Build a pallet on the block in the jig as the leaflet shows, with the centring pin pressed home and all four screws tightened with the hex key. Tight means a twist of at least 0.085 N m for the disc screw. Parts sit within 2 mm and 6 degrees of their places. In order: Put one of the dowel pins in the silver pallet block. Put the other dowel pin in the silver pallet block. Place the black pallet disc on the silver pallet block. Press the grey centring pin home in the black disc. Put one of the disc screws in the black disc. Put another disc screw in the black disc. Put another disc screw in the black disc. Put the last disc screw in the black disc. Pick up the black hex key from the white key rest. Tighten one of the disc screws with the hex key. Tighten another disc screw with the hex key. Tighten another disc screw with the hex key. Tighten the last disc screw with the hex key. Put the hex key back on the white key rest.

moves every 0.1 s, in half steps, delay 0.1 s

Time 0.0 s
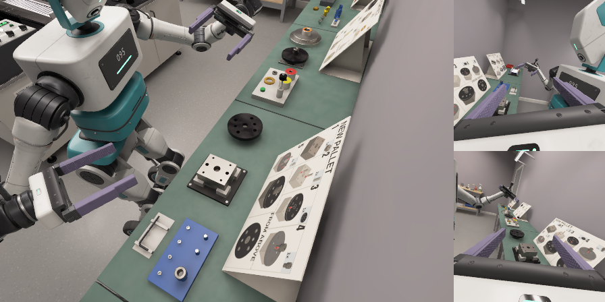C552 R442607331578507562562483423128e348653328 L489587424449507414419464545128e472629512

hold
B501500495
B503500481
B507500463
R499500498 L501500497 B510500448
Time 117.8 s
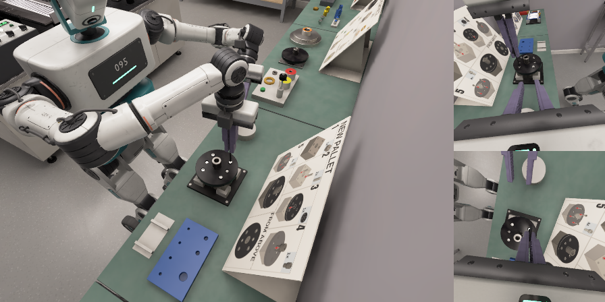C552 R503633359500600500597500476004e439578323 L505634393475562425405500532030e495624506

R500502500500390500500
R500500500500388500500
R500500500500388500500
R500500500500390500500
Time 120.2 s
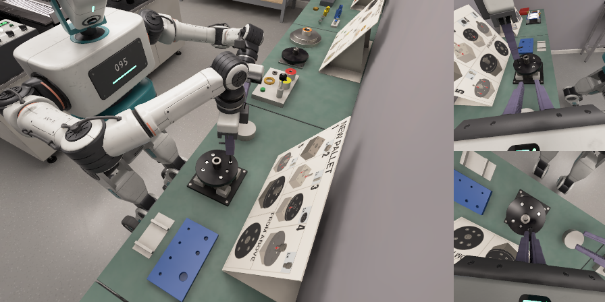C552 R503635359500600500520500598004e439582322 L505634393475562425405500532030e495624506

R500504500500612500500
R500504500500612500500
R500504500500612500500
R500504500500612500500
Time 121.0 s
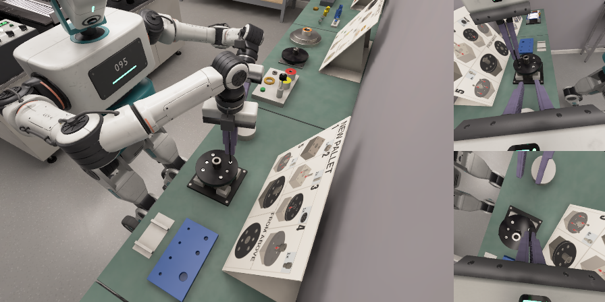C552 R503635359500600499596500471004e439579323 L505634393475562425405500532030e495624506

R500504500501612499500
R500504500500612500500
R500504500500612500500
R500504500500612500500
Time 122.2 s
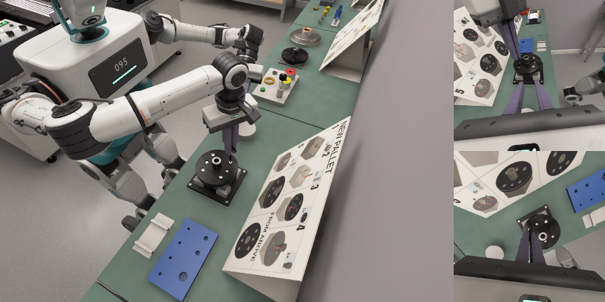C552 R503635359500600500406500466004e437573324 L505634393475562425405500532030e495624506

R500502500500604500500
R500496500501566501500
R500488500501518501500
R500486500500460500500
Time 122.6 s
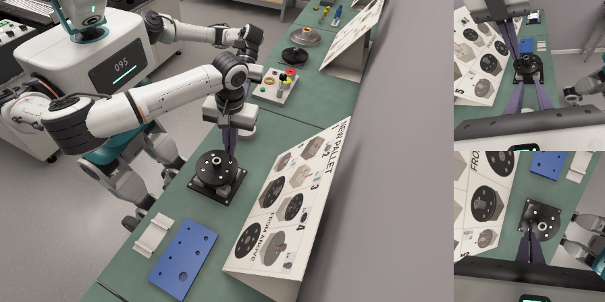C552 R503635359500600500406500534004e437571324 L505634393475562425405500532030e495624506

R500494500499414499500
R500500500500396500500
R500500500500392500500
R500500500500392500500
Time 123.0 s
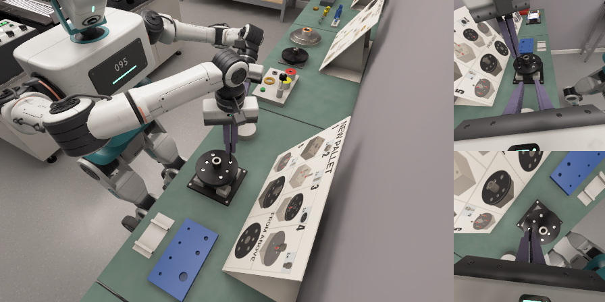C552 R503633359500600500401500483004e437572324 L505634393475562425405500532030e495624506

R500500500500392500500
R501500501500392500500
R500500500500394500500
R500500500500394500500e503506500
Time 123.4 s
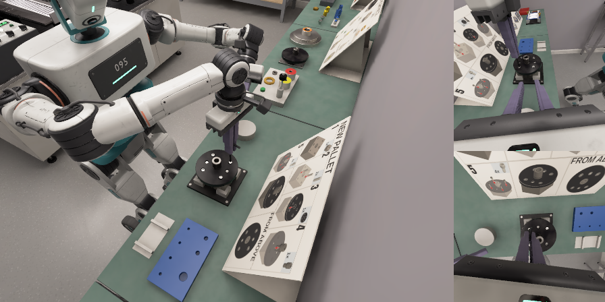C552 R503633359500600500437500423004e438574324 L505634393475562425405500532030e495624506

R500502500500392500500
R500500500500392500500
R500500500500392500500
R500500500500392500500
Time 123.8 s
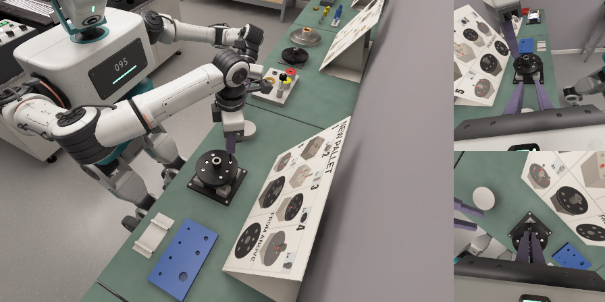C552 R503633359500600500522500402004e439576323 L505634393475562425405500532030e495624506

R500500500500392500500
R500500500500392500500
R500500500500392500500
R500500500500394500500
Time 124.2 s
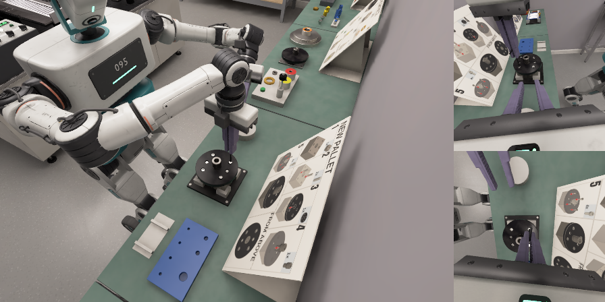C552 R504633359500600500586500449004e439578323 L505634393475562425405500532030e495624506

R500500500500394500500
R500500500500392500500
R500500500500392500500
R500500500499392501500
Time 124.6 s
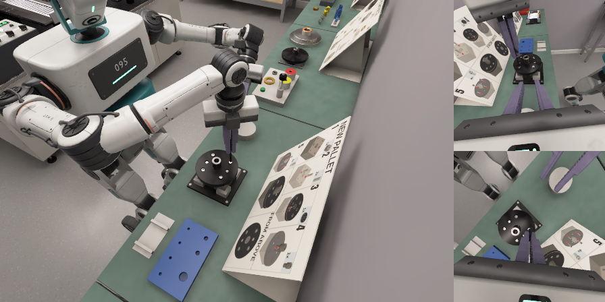C552 R503633359500600500596500527004e439580323 L505634393475562425405500532030e495624506

R499500499499392501500
R500500500500392500500
R500500500500392500500
R500500500500394500500
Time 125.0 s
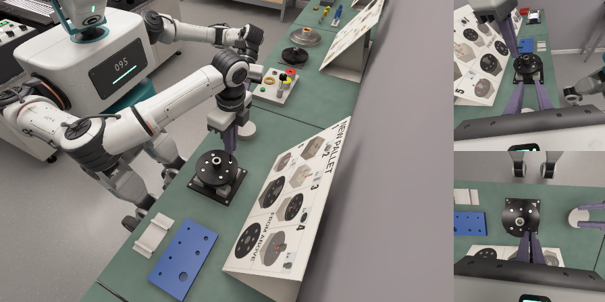C552 R503633359500600500547500588004e440581323 L505634393475562425405500532030e495624506

R500502500500400500500
R500508500500438500500
R500514500500478500500
R500512500
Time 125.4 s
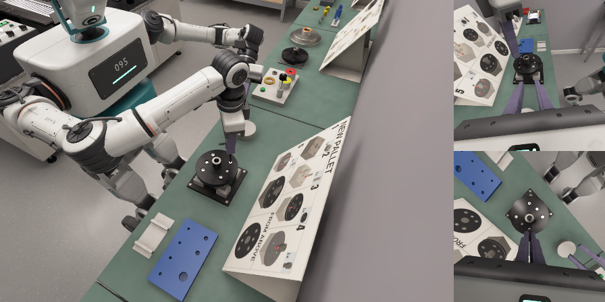C552 R503634359500600500482500598004e440583322 L505634393475562425405500532030e495624506

hold
hold
R500504500500546500500
R500504500500592500500e496488499
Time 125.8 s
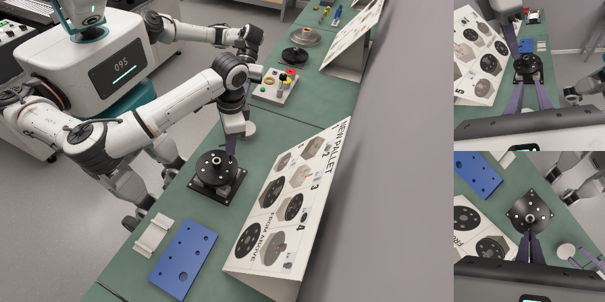C552 R503635359500600500484500599004e440583322 L505634393475562425405500532030e495624506

R500504500500610500500
R500504500500614500500
R500504500500614500500
R500504500500612500500
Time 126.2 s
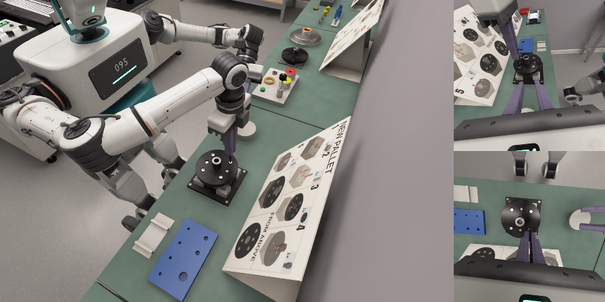C552 R503635359500600500561500579004e439581322 L505634393475562425405500532030e495624506

R500504500501612501500
R500504500501612501500
R501504501500612500500
R501504501500612500500
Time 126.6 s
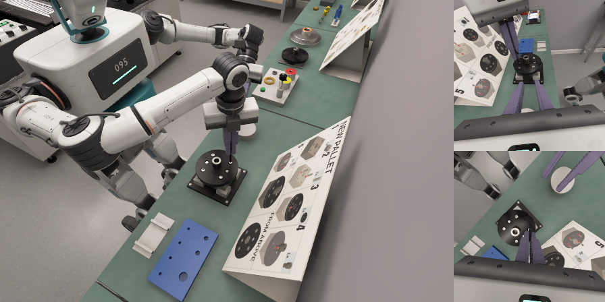C552 R503635359500600500600500508004e439580323 L505634393475562425405500532030e495624506

R500504500500612500500
R500504500500612500500
R500504500500614500500
R500504500500614500500
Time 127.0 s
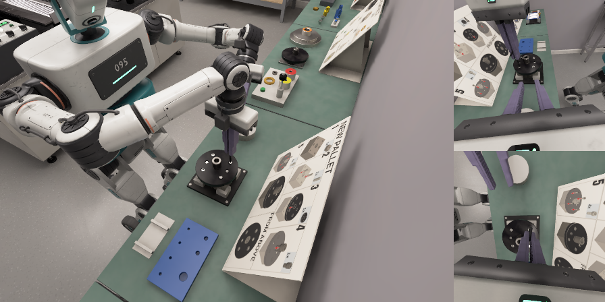C552 R503635359500600500573500432004e439579323 L505634393475562425405500532030e495624506

R500504500500612500500
R500504500500612500500
R500504500500612500500
R500504500500612500500
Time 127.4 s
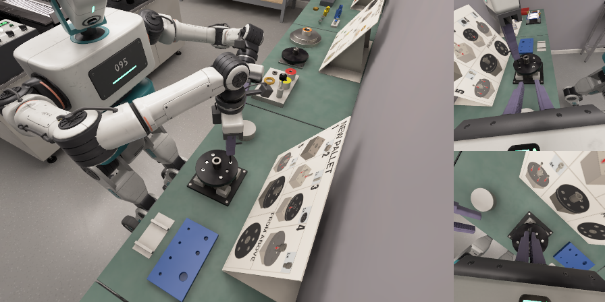C552 R503635359500600500498500400004e439577323 L505634393475562425405500532030e495624506

R500504500500612500500
R500504500500612500500
R500504500500612500500
R500504500500614500500
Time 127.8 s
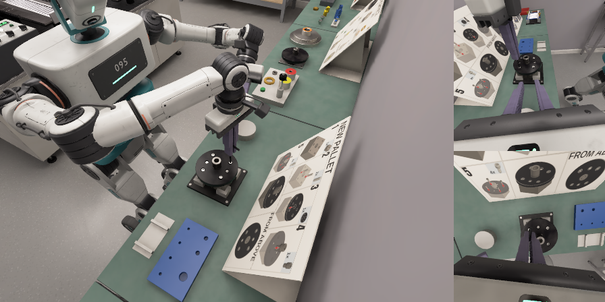C552 R503635359500600500425500434004e438575323 L505634393475562425405500532030e495624506

R500504500500614500500e499484504
R500504500500612500500
R500504500500612500500
R500502500500604500500
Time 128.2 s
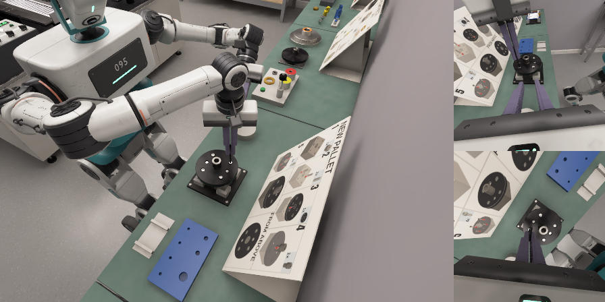C552 R503635359501600500401501511004e437572323 L505634393475562425405500532030e495624506

R500496500501566501500
R500488500501516501500
R500486500500460500500
R500494500499416499500
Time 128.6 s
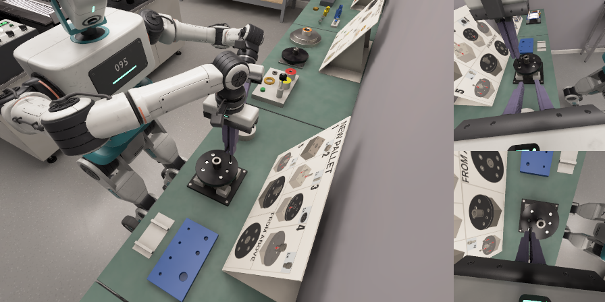C552 R503634359500600501412500547004e437571324 L505634393475562425405500532030e495624506

R500500500500396500500
R501500501500392500500
R501500501500392500500
R500502500500392500500
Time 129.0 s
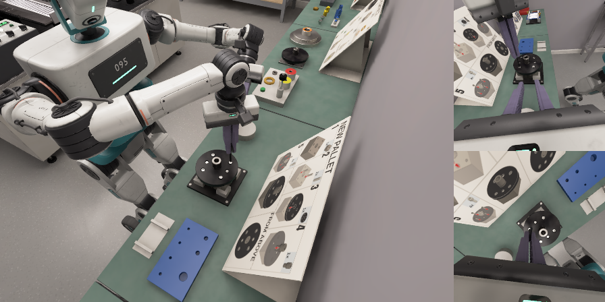C552 R504633359500600500405500468004e438573324 L505634393475562425405500532030e495624506

R500500500499392499500
R500500500499392499500
R500500500500394500500
R500500500501394501500
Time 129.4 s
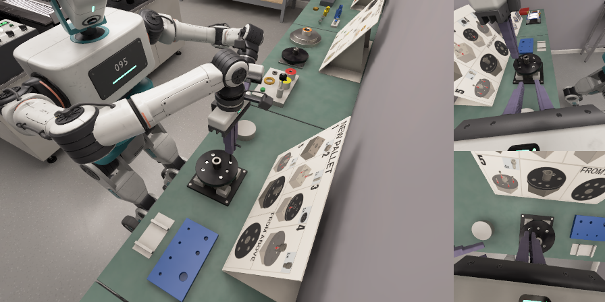C552 R503633359500600500449500414004e438575323 L505634393475562425405500532030e495624506

R500500500500392500500
R500500500500392500500
R500500500500392500500
R500500500500392500500
